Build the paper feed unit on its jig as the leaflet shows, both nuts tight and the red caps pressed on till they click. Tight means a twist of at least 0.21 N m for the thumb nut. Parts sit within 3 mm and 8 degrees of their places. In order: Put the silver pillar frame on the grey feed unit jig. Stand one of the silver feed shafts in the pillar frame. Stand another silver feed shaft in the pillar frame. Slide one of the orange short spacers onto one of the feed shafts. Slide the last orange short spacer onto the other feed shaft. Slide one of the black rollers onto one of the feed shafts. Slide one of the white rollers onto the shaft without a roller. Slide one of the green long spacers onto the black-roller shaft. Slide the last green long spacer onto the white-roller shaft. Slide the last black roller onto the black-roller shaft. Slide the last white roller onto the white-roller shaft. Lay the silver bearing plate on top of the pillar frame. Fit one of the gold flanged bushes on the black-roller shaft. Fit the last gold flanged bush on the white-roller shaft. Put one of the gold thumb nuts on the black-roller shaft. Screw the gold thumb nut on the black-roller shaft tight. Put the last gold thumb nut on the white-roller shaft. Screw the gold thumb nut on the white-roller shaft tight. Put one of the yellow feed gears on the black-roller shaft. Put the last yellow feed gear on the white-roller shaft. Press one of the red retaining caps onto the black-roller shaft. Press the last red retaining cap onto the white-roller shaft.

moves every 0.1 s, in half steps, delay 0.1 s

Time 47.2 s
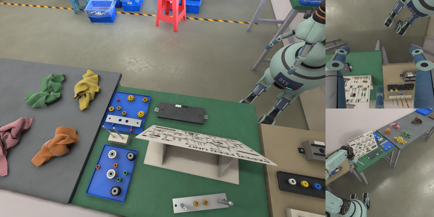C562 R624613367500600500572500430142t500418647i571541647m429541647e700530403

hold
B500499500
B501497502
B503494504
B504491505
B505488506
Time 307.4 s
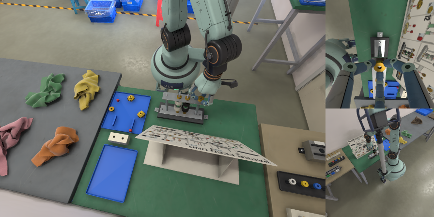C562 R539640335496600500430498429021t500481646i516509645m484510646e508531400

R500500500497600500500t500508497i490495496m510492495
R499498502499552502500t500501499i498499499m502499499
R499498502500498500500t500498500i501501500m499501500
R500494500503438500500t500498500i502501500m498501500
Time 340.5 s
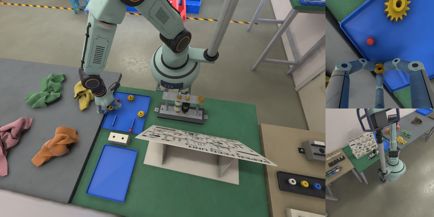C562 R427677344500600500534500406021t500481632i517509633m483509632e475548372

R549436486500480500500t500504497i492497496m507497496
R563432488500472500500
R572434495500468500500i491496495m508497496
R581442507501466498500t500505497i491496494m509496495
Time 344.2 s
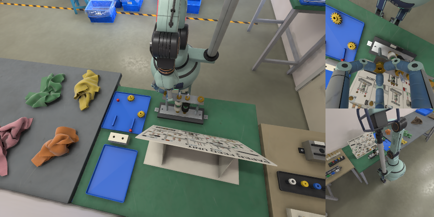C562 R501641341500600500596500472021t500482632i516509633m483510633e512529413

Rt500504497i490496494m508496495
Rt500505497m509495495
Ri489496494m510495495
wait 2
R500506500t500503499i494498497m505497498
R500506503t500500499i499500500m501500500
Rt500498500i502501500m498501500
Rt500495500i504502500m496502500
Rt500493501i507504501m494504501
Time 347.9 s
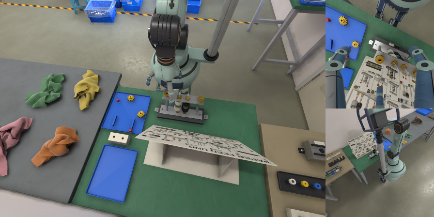C562 R501630342500600500596500472140t500422647i568539647m432539647e513530420

Rt500509499i491495499m510495499
Rt500506500i491495500m510495500
Ri490494500m510494500
Rt500505500i490494500m511494500
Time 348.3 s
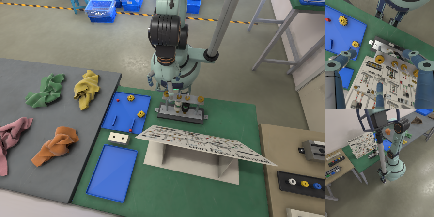C562 R501630342500600500596500472112t500435647i556532647m446532647e513530420

Rt500506500i490494500m510494500
Rt500508500i490494500m510494500
Rt500508500i490494500m510494500
Rt500509500i490494500m510494500
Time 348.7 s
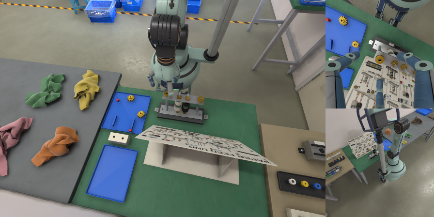C562 R501630342500600500596500472089t500442647i544525647m457525647e513530420

Rt500509500i490494500m510494500
Rt500509500i489494500m510494500
Rt500511500i489494500m510494500
Rt500512500i489494500m510494500
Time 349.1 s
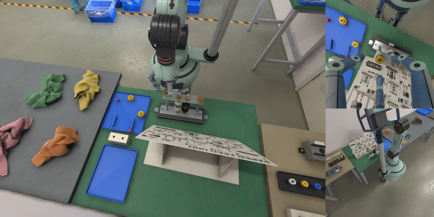C562 R501630342500600500596500472064t500453647i532518647m469518647e513530420

Rt500512500i495497500m505497500
Rt500512500i495497500m504498500
Rt500509500i499499500m501500500
Rt500503499i493496498m507496498
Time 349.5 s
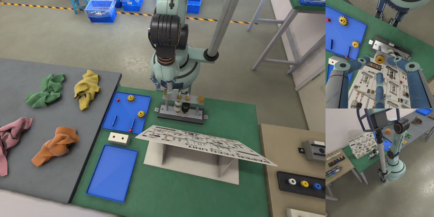C562 R501630342500600500596500472042t500468647i524514647m476514647e513530420

Rt500505500i499499500m501499500
Rt500504499i495497498m504497498
Rt500508498i492495497m507496497
R500506500t500501500i502501500m498501500
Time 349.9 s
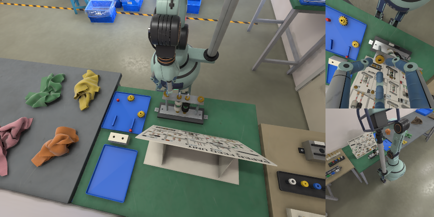C562 R501630342500600500596500472032t500474646i520511646m480512646e513530420

R500522497m497502502
R500538497
R500546500i503502501
R500544500t500504500i497499500m504498500
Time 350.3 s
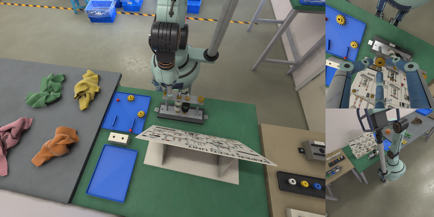C562 R501635342500600500596500472035t500474646i522512646m478512647e513530417

R500526500i497498501
Rm505497500
Rt500504500i496498500m504497500
R500500500t500504501i495497500m501500500
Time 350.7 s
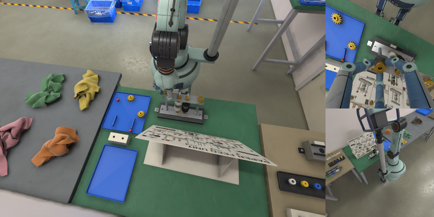C562 R501640341500600500596500472027t500478646i520511647m482511647e512529413

Ri495497500m500500499
Rt500499500i499499499m502499499
R500500500500512500500t500503498i494497497m508496497
R500502500500552500500t500507496i490495494m512493495
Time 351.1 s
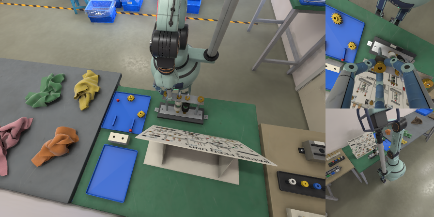C562 R501640342500600500596500471025t500480647i518510647m482511647e512529413

R500502500500592500500i489494495
R500500500500610500500t500507497m511493495
R500498500500612500500t500508497i487494494m512492494
R500500500501614498500t500509496i486494493m513491493
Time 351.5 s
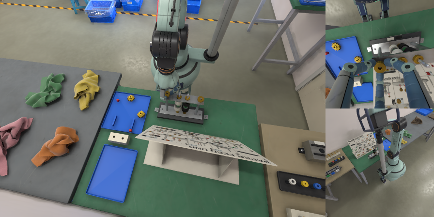C562 R501640341500600500556500417022t500481646i518509647m484510646e512530413

R500500500501614498500t500510496i485493493
R500498500500612500500
R503498500500612500500
R501498498500614500500
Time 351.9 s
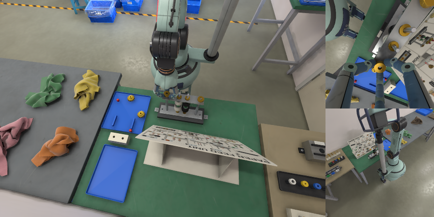C562 R502640341500600500475500403022t500481646i518509646m484510646e512530413

R500500500500614500500
R501500498500614500500
R500498497500614500500
R498498499500614500500
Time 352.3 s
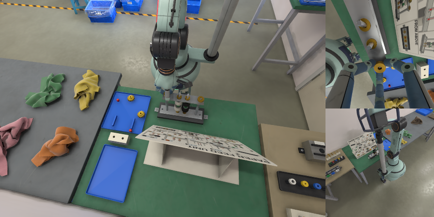C562 R502640341500600500410500456022t500481646i517509646m483509646e512530413

R498500499500614500500
R500500500500614500500
R500500500500612500500
R500500500500612500500
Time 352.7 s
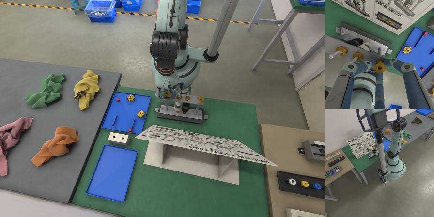C562 R502640341500600500408500539022t500481646i517509646m483509646e512530413

R500498500500602500500t500507497i490496496m510494496
R500498500499562502500t500502499i497499499m503498499
R500498500500508500500t500499500i501501500m499501500
R500494500500450497500t500496500i503501500m497501500
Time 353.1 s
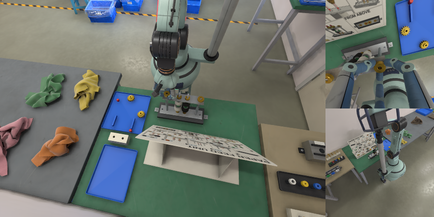C562 R502640341500600500444500583023t500480646i518509647m483509647e512530413

R497490500498404496500t500496500i503501500m497502500
R497490500496386495500
R498494499495382497500i502501500
R500498500496382499500i501501500
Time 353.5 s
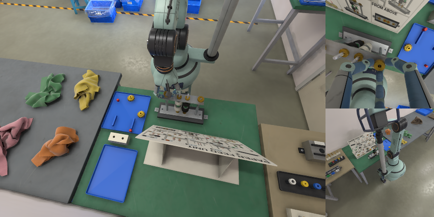C562 R501638341504600499404504528031t500476646i521511647m480511647e513529414

R500498500496384499500i500501500
R500500500496384499500i500501500
R499502502494384501500
R500500500494382501500t500499500
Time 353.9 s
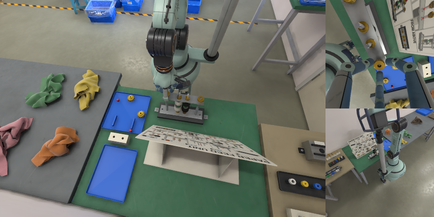C562 R501638341505600499418503442031t500476646i521512647m479512647e513529414

R501500498494384501500
R501500498496382502500
R500500500496384502500
R500500500494382501500
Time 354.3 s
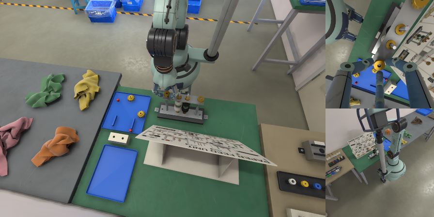C562 R502638341504600499492499400032t500475647i521512647m479512647e513529414

R497500500494382501500
R498500499494382501500
R500502500496384502500
R500502500496384502500
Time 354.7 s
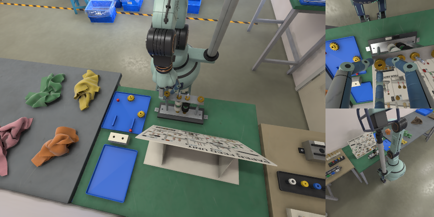C562 R501638341505600499573496431032t500475647i521512647m479512647e513529414

R500504500494384501500
R499506502494382501500
R499506502494394501500t500505500i496498500m504498500
R500504500497438500500
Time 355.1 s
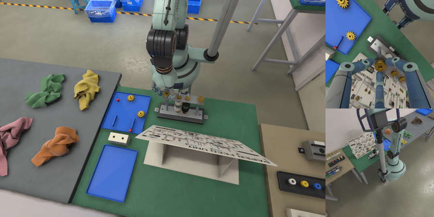C562 R501639341504600499599496512032t500475647i521512647m479512647e513529413

Rt500501500i497499499m503499499
Rt500503498i494496497m507496497
R500500500500500500500t500501500i498499499m501499499
Ri498499500m501500500
R500500500t500499500i498499499m503499499
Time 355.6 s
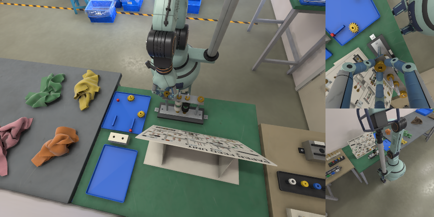C562 R501640341505600499595496530025t500480646i518510646m482510647e513530413

Rt500503498i492496496m508496496
Rt500507497i488493494m513493494
R500500500500512500500t500510496i485492493m516491492
R500500500503554500500t500513494i480489489m521489488
R500502500506596499500
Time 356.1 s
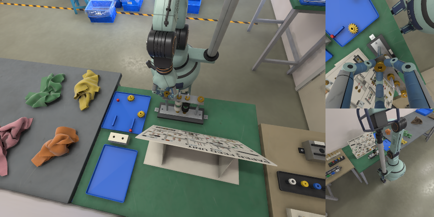C562 R501640341505600499598496521022t500481645i518509646m484509646e513530413

R500502500506612499500i481491489m518490489
R500500500506616499500t500511495i482491491m517490491
R499500502506620499500i482492491
R500500500506618499500m516491491
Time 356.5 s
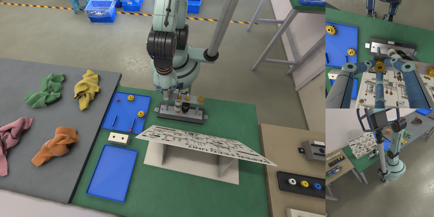C562 R501640341505600499580496440021t500482645i518509646m484509646e513530413

R500502500506616499500t500510495
R500502500506618499500m515491492
R500502500506618499500
R498502499506618499500
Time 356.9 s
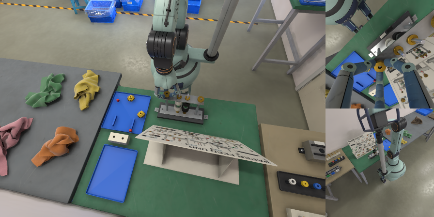C562 R501640341504600499505499400021t500481645i518509646m484509645e513530413

R498502499506618499500
R500502500506616499500t500512495i481491490m516491492
R500502500503618500500
R500500500503616500500t500513494m516491491
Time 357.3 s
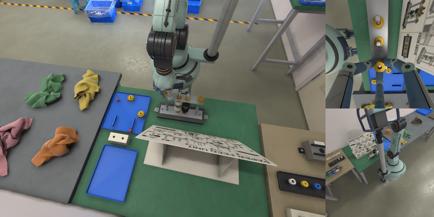C562 R501640341504600500426503433021t500480645i517508646m485508645e513530412

R500500500506618499500
R500500500507618497500i482492490m515492492
R500500500506616499500t500512494i483493491
R500500500504618501500
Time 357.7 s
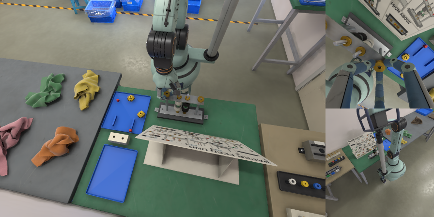C562 R501640341505600500400505504021t500480646i517508646m484508645e513530413

R500500497506618499500m514493493
R500500497504608498500t500509496i488495494m511495495
R500498497503564500500t500502499i497498499m503498499
R498498499500520500500t500498500i501500500m499500500
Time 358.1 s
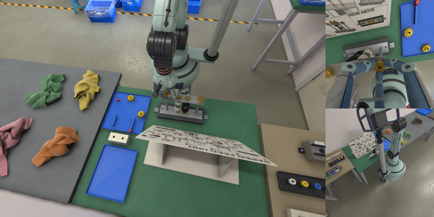C562 R501640341505600499443503582022t500480646i517509646m483508646e513530413

Rt500497500i503501500m498501499
Ri502501500m499501499
R500500500
R500498500500488500500
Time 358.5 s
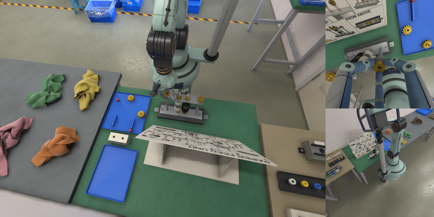C562 R501640341505600499446503584028t500477646i519510646m480510646e513530413

R500496500497446500500t500501500
R499492502496404502500m502500500
R500492503494386501500
R500496500494382501500
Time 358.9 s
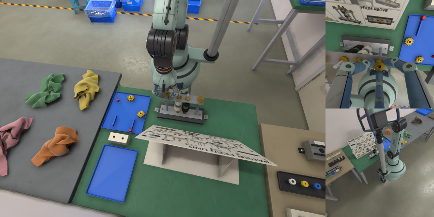C562 R501639341504600499412504548027t500478646i519510646m481510646e513529414

R500500500494382501500t500499500i501501500m499501500
R500502500496382502500m498502500
R500500500496382502500t500498501i501502501
R500500500496382499500m498501501
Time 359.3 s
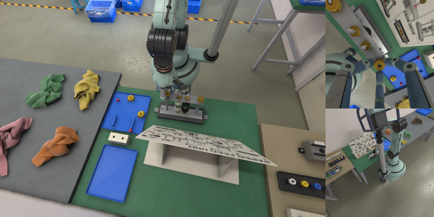C562 R501639341504600499407503462029t500477646i520510646m481511646e513529414

R500500500496382499500m498501501
R500500500494384501500i501501500
R501500498494384501500
R501500498494382501500
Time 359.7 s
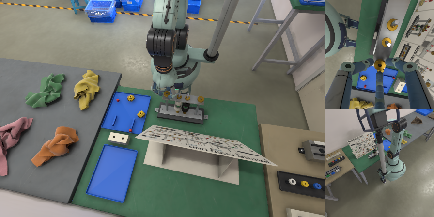C562 R501639341505600499471500404032t500476647i521512647m479512647e513529414

R500500500496382502500
R499500502496382502500
R500500500494382501500
R498500499494382501500
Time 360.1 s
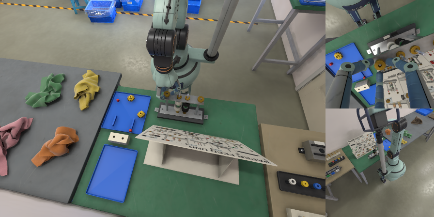C562 R501639341504600499556497417032t500476647i521512647m479512647e513529414

R498502499494384501500
R500504500494384501500
R502506501494382501500
R502506501496394502500t500504500i496498500m504498500
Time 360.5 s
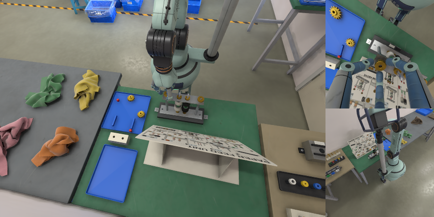C562 R501639341505600499599495491032t500476647i521512647m479512647e513529414

R500506500497438500500
R500506497500478500500t500503499i496497498m505497498
Rt500512495i485491492m516491492
R500500500t500519490i476486485m524486485
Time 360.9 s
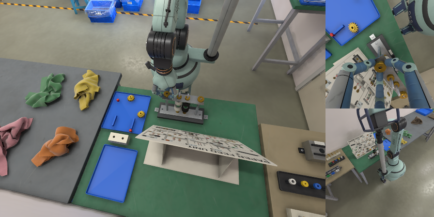C562 R501640341505600500595496530025t500480646i519511646m482510646e513530412

Rt500515493i480489489m519489489
Rt500510495i484491492m515492492
Rt500509496i485491493m514492493
Ri486492493m514493493
R500498500500512500500m513493493
R500498500500554500500t500508496i486492493
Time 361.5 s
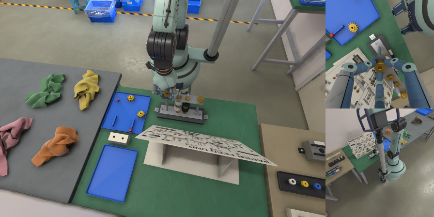C562 R501640341505600500596496528022t500482645i518510646m484509646e513530412

R499498502503596500500t500508497i487493494m512493494
R499498502506614499500t500509496i486492493
R500498500506618499500t500510495i484491492m514492492
R500498500506618499500t500511495i483491491m515491492
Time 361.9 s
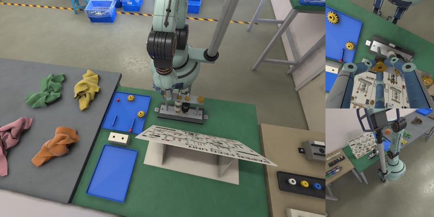C562 R501640341504600499591496460022t500482646i518510646m484509646e513530413

R500498500506616499500t500512495
R500498500506616499500
R500498500504618498500t500511495m514492493
R500498500504620498500i484492492m513493493
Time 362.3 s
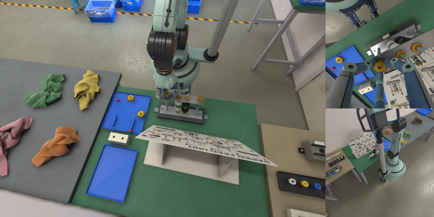C562 R501640341504600499527498404021t500481646i518510646m485509645e513530413

R500498500506620499500t500510496i485493493m512493494
R501498498506616499500t500509496i486493494m511493495
R501498498504618498500i487494494m510494495
R500500500504618498500t500509496m510494495
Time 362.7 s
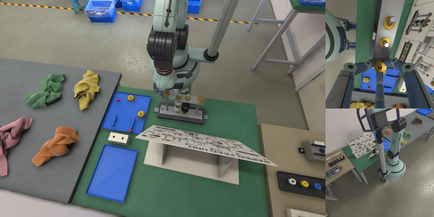C562 R501640341504600499443502418022t500481646i518510646m484509646e513530413

R500500500506618499500t500508497i489495495m509495496
R500500500506618499500t500507497m508496496
R500500500506618499500i490496496m507496497
R500500500504618498500t500506497i491496496m506497497
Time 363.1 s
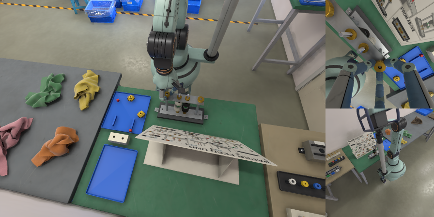C562 R501640341504600499400504494022t500481646i518509646m484509646e513530412

R500500500504616498500i492497496
R500500500506618499500
R500500500506608499500t500504498i495498498m504498498
R498498499503564500500t500501500i499499500m502499500
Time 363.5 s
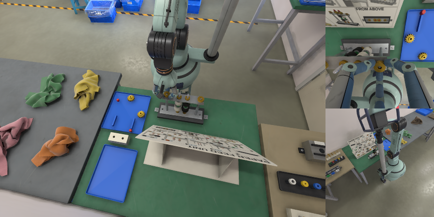C562 R502641341504600499431504572023t500480646i517510646m483509646e513530413

Rt500498500i501500500m499500500
Rt500496500i503502500m498501500
Rm498501499
Ri502501500
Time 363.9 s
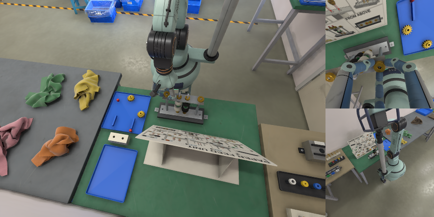C562 R501640341504600499446503584028t500477646i519510646m481510646e513530413

R500498500500488500500
R502496501497446500500
R500492500494404501500m499501500
R500492500494388501500i501501501m499501501
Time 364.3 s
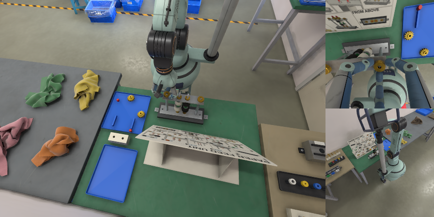C562 R501640341504600499425504566030t500476646i520511646m480510646e513530413

R500494500496382502500m499502501
R500498500496384502500
R500500500494382501500
R500500500496384499500
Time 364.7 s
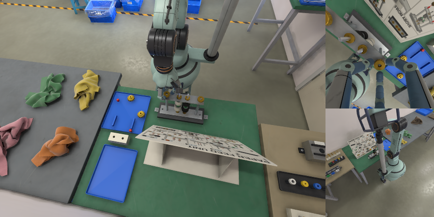C562 R501639341504600499401504483032t500476646i521512647m479512646e513529414

R500500500496384499500
R500500500494382501500
R499500502494382501500
R500500500494382501500
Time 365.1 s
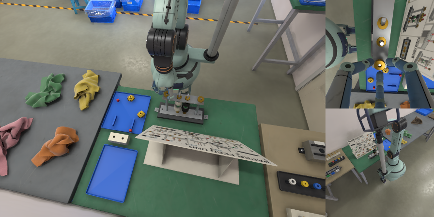C562 R501639341505600499451501413032t500476646i521512647m479512646e513529414

R500502500496384502500
R500500500496384502500
R500500500494382501500
R500500500494384501500
